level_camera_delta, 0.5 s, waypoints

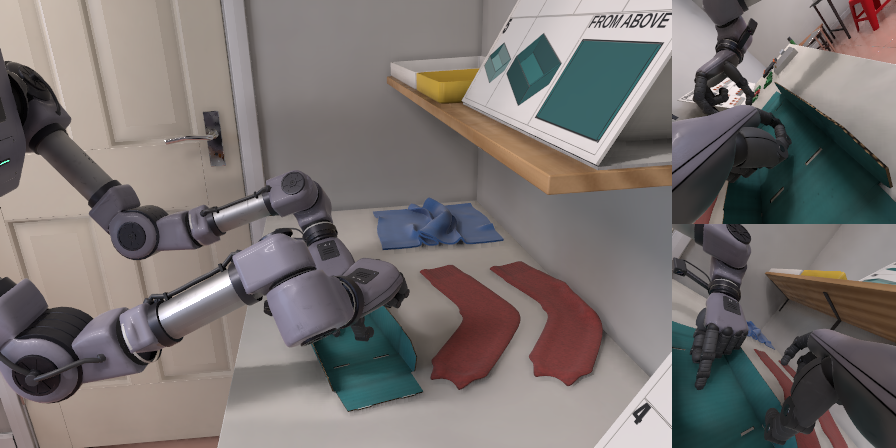R 39 405 706, 30 83 47, 44 -56 70, 42, tips 15 8 118, 24 85 120, 5 44 74, -11 40 66, -27 37 60. L -29 489 831, 21 97 -14, -15 17 97, 0, tips 32 -78 95, 26 -108 122, 5 -40 64, -11 -37 58, -27 -36 55. Base. Camera 490, -2 35 94, 100 6 0

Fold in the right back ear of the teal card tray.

R494503500500500500499t500500500i500500500m500500501r500500500l500499501 L478506498508502502500t500500500i498520504m500500500r500500500l500500500 B500500500
